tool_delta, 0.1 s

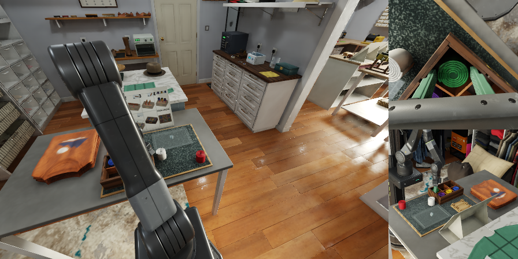R -267 650 484, 0 100 0, -44 0 -90, 60. Base. Camera 728, 0 64 76, 100 0 0

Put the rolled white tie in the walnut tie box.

R500499480500500500500 B500500500
